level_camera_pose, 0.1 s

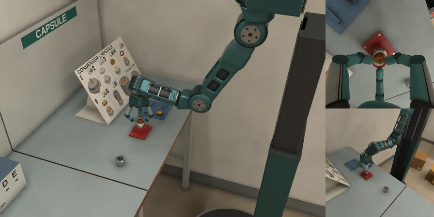R -103 981 1286, 0 100 1, 1 1 -100, 27, tips 0 -24 136, 18 11 136, -18 11 137. Base. Camera 1056, 0 58 81, 100 0 0
R474745572500600501501501400027t500500500i500500500m500500500 B500500500

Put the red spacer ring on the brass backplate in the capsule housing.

R474746572500600500501500400013t500503498i498498498m503497498
